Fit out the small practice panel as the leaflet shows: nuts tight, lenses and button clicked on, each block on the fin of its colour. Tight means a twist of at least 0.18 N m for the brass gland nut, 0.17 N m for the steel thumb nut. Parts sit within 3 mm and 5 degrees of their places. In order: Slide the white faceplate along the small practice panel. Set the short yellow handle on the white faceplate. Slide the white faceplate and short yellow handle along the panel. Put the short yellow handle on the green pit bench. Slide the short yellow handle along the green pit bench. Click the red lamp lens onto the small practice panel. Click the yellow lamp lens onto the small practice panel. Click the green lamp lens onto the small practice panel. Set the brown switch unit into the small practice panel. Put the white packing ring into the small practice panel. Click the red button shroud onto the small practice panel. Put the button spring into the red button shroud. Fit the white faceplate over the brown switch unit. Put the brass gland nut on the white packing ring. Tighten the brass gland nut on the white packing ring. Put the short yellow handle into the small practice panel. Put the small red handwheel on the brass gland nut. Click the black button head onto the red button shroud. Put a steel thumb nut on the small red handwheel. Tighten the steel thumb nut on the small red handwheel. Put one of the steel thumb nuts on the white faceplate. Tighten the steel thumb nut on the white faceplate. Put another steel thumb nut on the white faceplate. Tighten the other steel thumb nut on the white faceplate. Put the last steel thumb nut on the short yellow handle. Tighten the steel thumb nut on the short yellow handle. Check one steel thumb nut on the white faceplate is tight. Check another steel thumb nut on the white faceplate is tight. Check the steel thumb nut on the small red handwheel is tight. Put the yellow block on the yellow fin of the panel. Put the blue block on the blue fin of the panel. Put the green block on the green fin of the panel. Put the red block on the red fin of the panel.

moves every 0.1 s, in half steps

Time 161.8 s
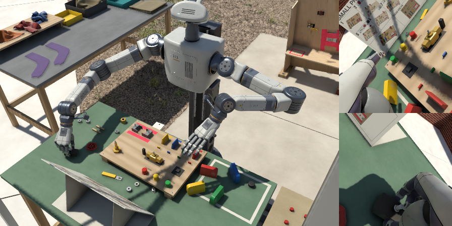C541 R366788513500600500482500402018t515524625i515571625m507544574r490540566l479539560e396732613 L528751485500600500582500558096t517531614i527357597m504346602r482355597l462377585e629715515

R500492500t500508498i501491498m500500497r500500498l500500498
R500482497t501514496i502485496r500500497l501500497
R500470497i502485496m500500497r500500497
R502460499t501515496i502485496m500500497r500500497l501501497
R501452502m500500497r500500497
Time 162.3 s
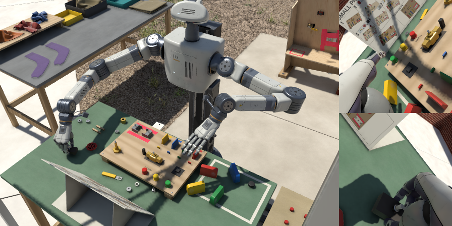C541 R366783513500600500482500402016t515525624i515569625m507544571r490540563l479540556e396730613 L528751485500600500582500558096t517531614i527357597m504346602r482355597l462377585e629715515

R500460500m500500497r500500497l500500498
R498478501m500500497r500500497l500500498
R500494500
Rm500500497r500501497l500501498
hold
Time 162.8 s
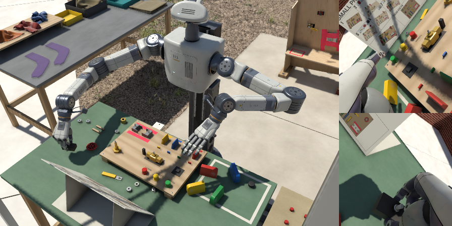C541 R366777513500600500482500402016t515526624i515569625m507544566r490540558l479541553e395728614 L528751485500600500582500558096t517531614i527357597m504346602r482355597l462377585e629715515

Rm500500497l500501498
B500505494
Rm500501498r500501499l500501499 B500514484
B500525471
B499536460
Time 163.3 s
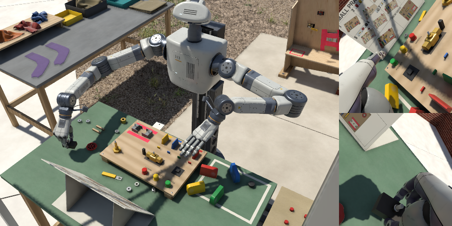C541 R365778518500600500476500403017t515526624i515569625m507545563r490542556l478542551e399728616 L526750482500600499585500553096t517531614i527357597m504346602r482355597l462377585e629715508

Rr499502499 B498545449
B496554440
B493560433
B489565428
B485568423
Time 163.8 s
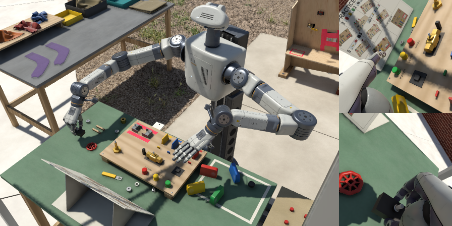C541 R373778543500600500455500411017t515526624i515569625m507545563r490543556l478542551e425728630 L521751471500600500595500532096t517531614i527357597m504346602r482355597l462377585e627715475

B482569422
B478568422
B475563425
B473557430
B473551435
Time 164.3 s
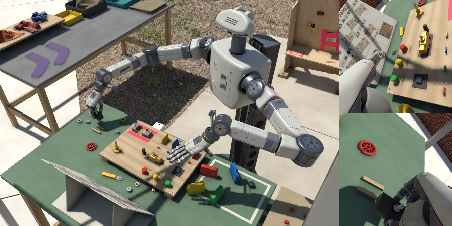C541 R394777574500600500433500426017t515526624i515569625m507545563r490543556l478542551e467728644 L518751466500600500600500506096t517531614i527357597m504346602r482355597l462377585e620715441

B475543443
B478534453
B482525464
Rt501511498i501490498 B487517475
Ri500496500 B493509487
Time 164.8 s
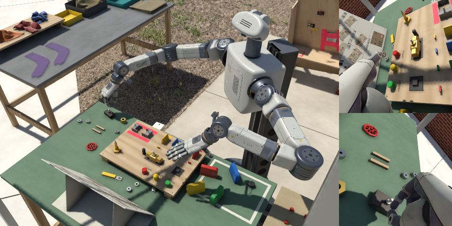C541 R409777592500600500423500436000t516540621i517555622m507545562r490543556l478542551e495728651 L517751467499600500600501492096t517531614i527357597m504346602r482355597l462377585e614715426

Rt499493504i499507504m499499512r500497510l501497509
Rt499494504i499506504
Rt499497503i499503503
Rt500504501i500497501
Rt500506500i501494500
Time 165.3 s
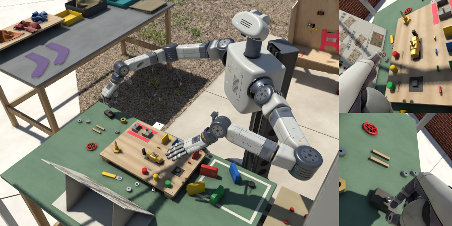C541 R409778592500600500423500436000t515537625i516558626m506544574r490540566l479539560e496728651 L517751467500600500600500492096t517531614i527357597m504346602r482355597l462377585e613715426

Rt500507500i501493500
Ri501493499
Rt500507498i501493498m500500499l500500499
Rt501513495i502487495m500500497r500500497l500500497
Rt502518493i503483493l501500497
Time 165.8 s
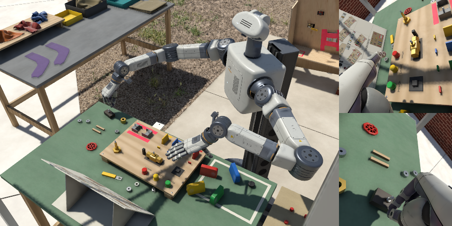C541 R409777592500600500423500436000t515543624i517553626m506544572r490540564l478539558e496728651 L517751467500600500600500492096t517531614i527357597m504346602r482355597l462377585e614715426

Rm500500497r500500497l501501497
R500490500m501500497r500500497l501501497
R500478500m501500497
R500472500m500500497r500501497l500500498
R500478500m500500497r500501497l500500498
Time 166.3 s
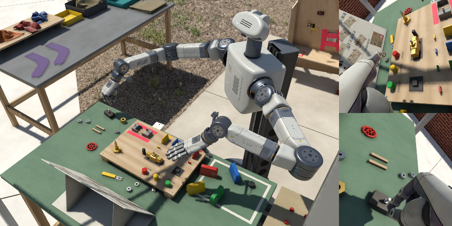C541 R409774592500600500423500436000t515544624i520552626m506544568r490541560l479540554e496727651 L517751467499600500600500492096t517531614i527357597m504346602r482355597l462377585e614715426

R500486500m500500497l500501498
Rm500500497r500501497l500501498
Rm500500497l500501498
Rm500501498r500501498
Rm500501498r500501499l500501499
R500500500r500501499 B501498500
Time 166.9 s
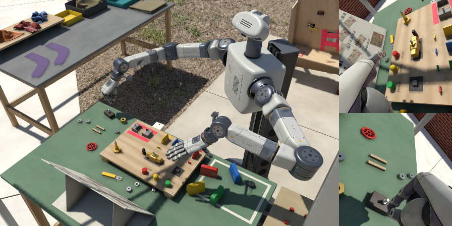C541 R409772592500600500423500436000t515544624i520552626m506545563r490542556l478541551e496726651 L517751467500600500600500492096t517531614i527357597m504346602r482355597l462377585e614715426

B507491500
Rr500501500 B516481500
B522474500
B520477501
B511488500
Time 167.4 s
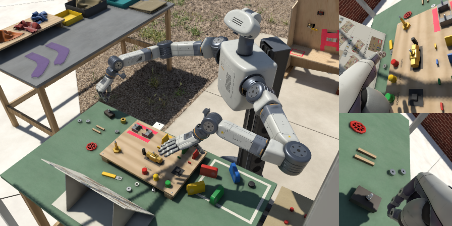C541 R399773599500600500423500436000t515544624i520552626m506545562r490543556l478542551e486726658 L507751474500600500600500492096t517531614i527357597m504346602r482355597l462377585e604714432

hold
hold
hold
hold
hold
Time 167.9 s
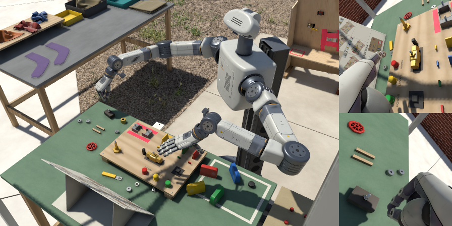C541 R400772598500600500423500436000t515544624i520552626m506545562r490543556l478542551e486726658 L507751474499600500600501492096t517531614i527357597m504346602r482355597l462377585e604714432

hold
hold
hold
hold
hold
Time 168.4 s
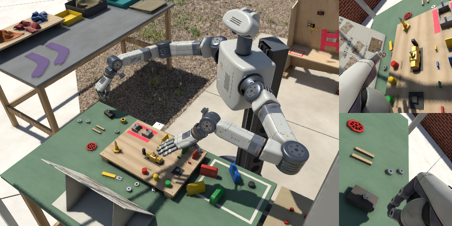C541 R399772598500600500423500436000t515544624i520552626m506545562r490543556l478542551e486726658 L507751474499600500600501492096t517531614i527357597m504346602r482355597l462377585e604715432

R505492486495498496500t501515494
R513484468488496491500t500505497i498493496m500499503r500499502l500499501
R520486444484492485500t500485501i497511500m500498507r500497504l501499503
R522500436481490482500t500475501i496526500m500500508r500498506l501497506
R518518451485492486500t500473500i497526500m500501507l501498507
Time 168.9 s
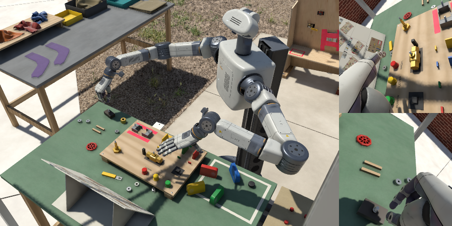C541 R403770589509599491426500432006t515532625i517562626m506543569r490541560l478540554e484727654 L507751474499600500600501492096t517531614i527357597m504346602r482355597l462377585e603715432

R509528478m500500502r500500503
R502522499t500492499m500499504r500500502
Ri500502500r500500502l500500501
Rr500500502
Rr500500502
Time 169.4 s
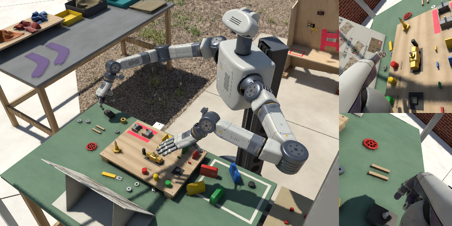C541 R404774586511599487427500431033t515514624i515580625m506543575r490541564l478539559e484730652 L507751474499600500600501492096t517531614i527357597m504346602r482355597l462377585e603715432

hold
R500510500499500498500t500503500i500498500
R500524500t500508500i500493500m500500498r500500499l500500499
R500540500t500502500i500498500m500500499r500500501l501500500
R500550500t501508499i501492499m500500498r500500499l501500499
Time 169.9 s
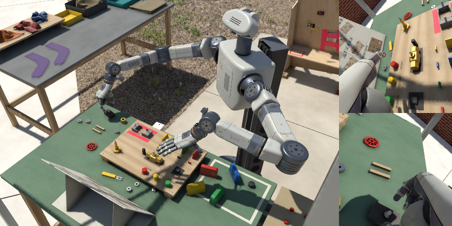C541 R404778586512598487427500431026t515519624i515575625m506543573r490541565l479539559e485732651 L507751474499600500600500492096t517531614i527357597m504346602r482355597l462377585e603715432

R500552500t500499500i500501500m500500501r500500501l500500501
R501542502i500501500
R500530500l500500501
R500518500
R500510497
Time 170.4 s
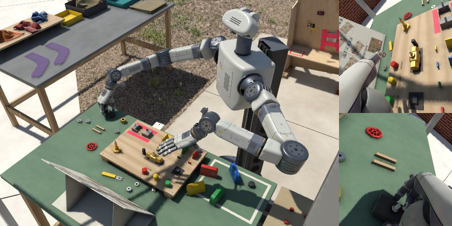C541 R404788586512598487427500431026t515518624i515576625m506543574r490541566l479539560e485736650 L507751474500600500600500492096t517531614i527357597m504346602r482355597l462377585e603715432

hold
hold
hold
Rt500505500i500496500
hold
Rt500505500i500496500
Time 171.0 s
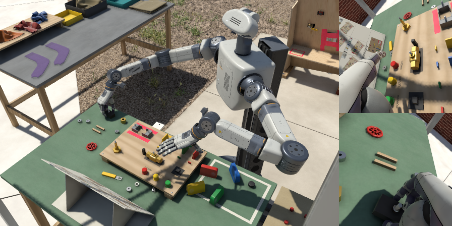C541 R404788586512598487427500431021t515522624i515572625m506543574r490541566l479539560e485736650 L507751474500600500600500492096t517531614i527357597m504346602r482355597l462377585e603715432

Rt500504500i500496500
Rt500504500i500496500
Rt500501500i500496500
R500496500t500503499
R500492500t500511497i501489497m500500497r500500497l500500498
R500482500t501519495i502483495l501500497
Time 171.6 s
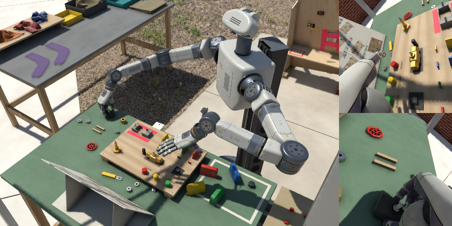C541 R404788586512598487427500431017t515524624i515569625m507543574r490541565l479539559e485736650 L507751474500600500600500492096t517531614i527357597m504346602r482355597l462377585e603715432

R501470502t502519495i503482495m500500497r500500497e494480509
R501460502t502520495i503482495m500500497r500500497l501501497
R501452502m500500497r500500497
R502460499m500500497r500500497l500500498
R499476498m500500497r500500497l500500498
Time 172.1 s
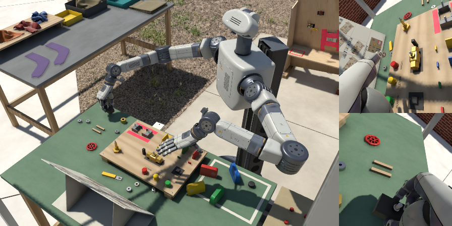C541 R404778586512598487427500431016t515526624i516569625m507543568r490541560l479540555e485731652 L507751474499600500600500492096t517531614i527357597m504346602r482355597l462377585e603715432

R500496500502498499500
Rm500500497r500501497l500501498
R500500500
R500496500
R502482499t503519495m500501498r499501499l500501499
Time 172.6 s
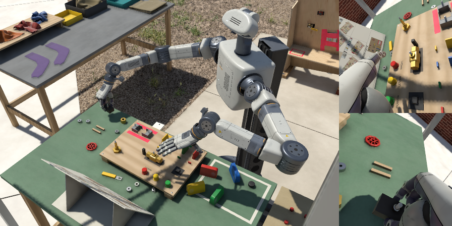C541 R404778586512598488428500431016t515526624i516569625m507543565r491541557l479540552e484731652 L507751474500600500600500492096t517531614i527357597m504346602r482355597l462377585e603715432

R504466495
R520448480500498500500
R541440461500496500500
R560448444500494500500
R573464434500494500500
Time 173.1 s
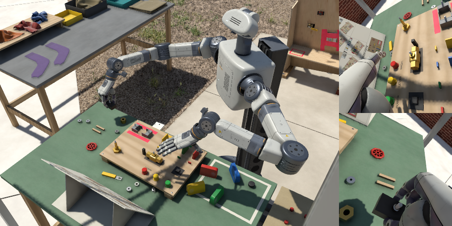C541 R411766580512598488429500429016t516526624i516569625m507544563r490542557l478541552e484727654 L507751474500600500600500492096t517531614i527357597m504346602r482355597l462377585e603715432

R578476428500492500500
R580484427500492500500e500498500 L499500498
R582490426499492498500e496498491
R582494426499492498500e495500486
R579498425500492500500e493506478
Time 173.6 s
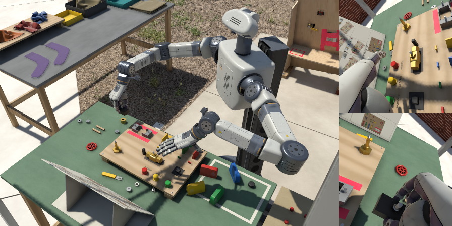C541 R431762562513598488434500425016t516526624i516569625m507544563r490542557l478541552e484727654 L507751474500600500600500492096t517531614i527357597m504346602r482355597l462377585e603715432

R579500425500492500500e491504472
R582506426500492500500
R580510430500492500500
R574522436499492498500
R563530444499492498500
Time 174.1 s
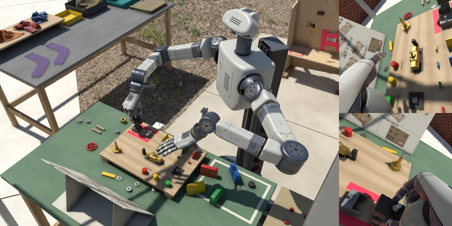C541 R451764544513599489439500421016t516526624i516569625m507544563r490542557l478541552e482730646 L507751474500600500600500492096t517531614i527357597m504346602r482355597l462377585e603715432

R541534464
R519530483
R505518496
hold
hold
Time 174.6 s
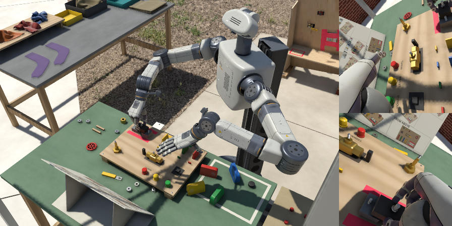C541 R456770539514598490441500419016t516526624i516569625m507544563r490542557l478541552e483733643 L507751474500600500600500492096t517531614i527357597m504346602r482355597l462377585e603715432

hold
R496500501
R493500500497498500500
R494502499
R496506498
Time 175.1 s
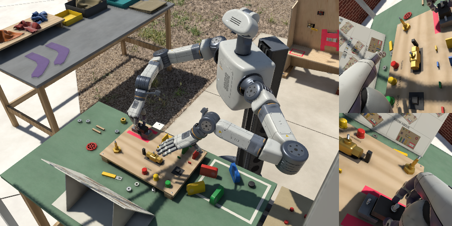C541 R455770539515598488441499419016t516526624i516569625m507544563r490542557l478541552e483734643 L507751474499600500600500492096t517531614i527357597m504346602r482355597l462377585e603715432

R497510500
R497514500
R497520500
R496522501
R494524502
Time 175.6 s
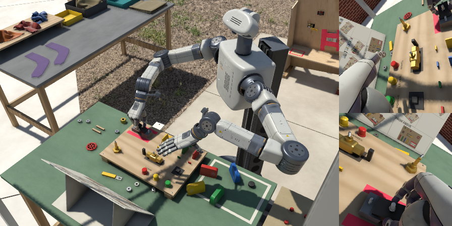C541 R456773538514598488442499419016t517525624i517568625m507544563r490542557l478541552e483735643 L507750474499600500600501492096t517531614i527357597m504346602r482355597l462377585e603715432

R494528502
R494532502
R494532502
R496528501
hold
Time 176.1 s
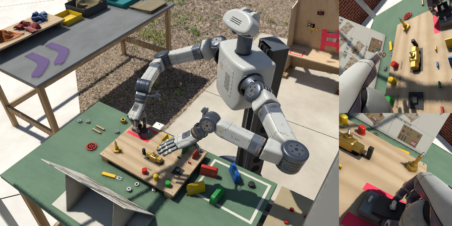C541 R455775538514598488442498419017t518524624i517567625m507544563r490542557l478541552e484736643 L507750474499600500600501492096t517531614i527357597m504346602r482355597l462377585e603715432

hold
R497512500502496499500
R496504498502494499500
R496502498502498499500t499520494m500501500r500501499l500501499e496490498
R499504498503508500500
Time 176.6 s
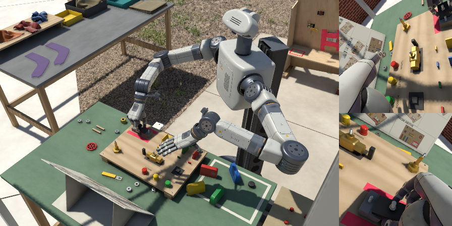C541 R455775538515598489443499418017t518523624i516567625m507545563r490542556l478542551e483736643 L507751474499600500600501492096t517531614i527357597m504346602r482355597l462377585e603715432

R500504500501512502500
R501504502500510500500
R500504503500500500500
R497504502500492500500
R497506502502490499500
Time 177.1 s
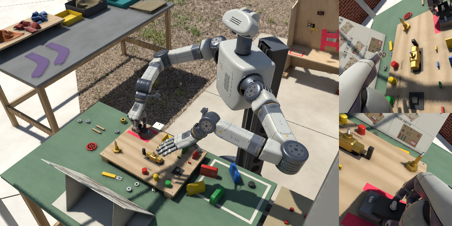C541 R455775538514598488442499419017t517524624i516567625m507545563r490543556l478542551e483735643 L507750474499600500600501492096t517531614i527357597m504346602r482355597l462377585e603715432

R495506504
R495506504502504499500
R494504502500512500500
hold
R494504499500502500500
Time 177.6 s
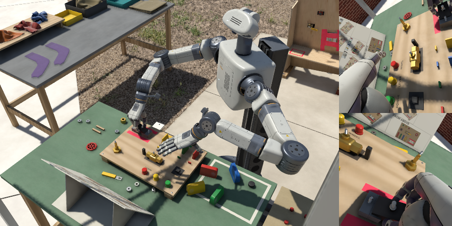C541 R455775538514598488439499421017t517524624i517567625m507545563r490543556l478542551e483735643 L507750474499600500600501492096t517531614i527357597m504346602r482355597l462377585e603715432

R494506499501492502500
R494504499501488502500
R496504501500494500500
R496504501502504499500
hold
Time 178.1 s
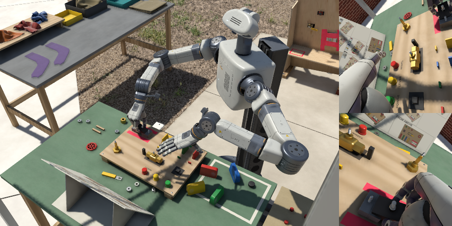C541 R455775538514598489442499419018t517524624i516567625m507545563r490543556l478542551e483735643 L507750474499600500600501492096t517531614i527357597m504346602r482355597l462377585e603715432

Rt498521495i501485496
R496504501500502500500
hold
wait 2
R494504499500496500500
hold
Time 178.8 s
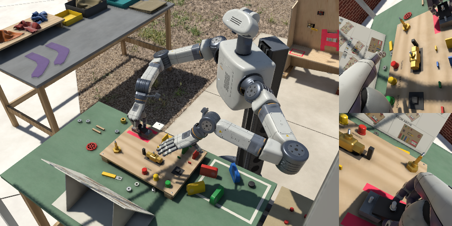C541 R455775538515598488443499418018t516523625i515567625m507545563r490543556l478542551e483735643 L507750474499600500600501492096t517531614i527357597m504346602r482355597l462377585e603715432

R496504498500502500500
R499504498500510500500
R500504500
R500504503500500500500
R498504504503492500500t500522494
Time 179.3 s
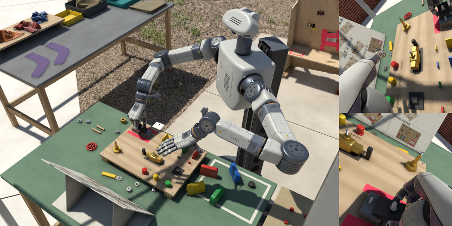C541 R456774538514598488440499420017t515524625i515567625m507545563r490543556l478542551e483735643 L507751474499600500600501492096t517531614i527357597m504346602r482355597l462377585e603715432

R496504505502488499500
R496502505500496500500
R495502506500506500500
R494504505501512502500
R496502501500508500500i503483495
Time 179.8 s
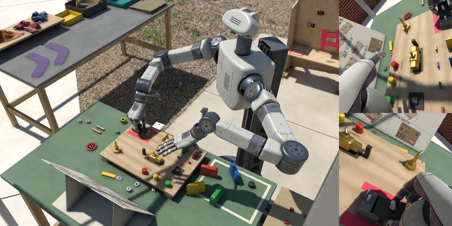C541 R455775539514598488439499421017t514525624i515568625m507545563r490543556l478542551e484735644 L507751474500600500600500492096t517531614i527357597m504346602r482355597l462377585e603715432

R498500497500498500500
R496500495500490500500e496490498
R497500492500490500500
R500500493
R504500495500500500500
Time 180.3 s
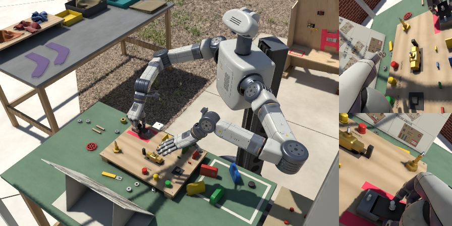C541 R454775539514598489443499418017t516524625i516567625m507545563r490543556l478542551e483734643 L507750474499600500600500492096t517531614i527357597m504346602r482355597l462377585e603715432

R503500498500504500500
R502500499
hold
hold
R500506497
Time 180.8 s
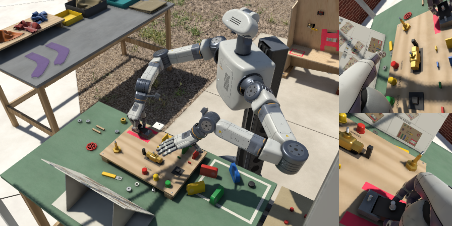C541 R455775539514598489441499419017t515524624i516567625m507545563r490543556l478542551e483734643 L507750474499600500600501492096t517531614i527357597m504346602r482355597l462377585e603715432

R500510497
R500514497
R499518498
R499518498
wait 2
R500508497t501521494
